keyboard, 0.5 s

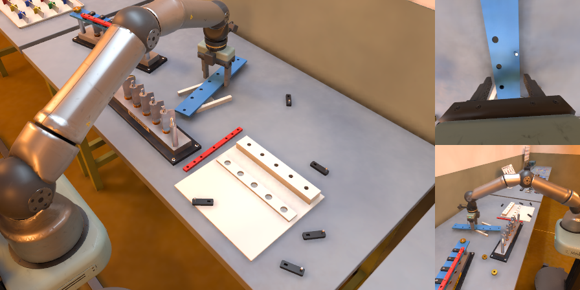R -7 750 1031, 0 100 0, 84 0 -54, 70. Camera 782, 0 72 70, 100 1 0

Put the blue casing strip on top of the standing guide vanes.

> f4 x40
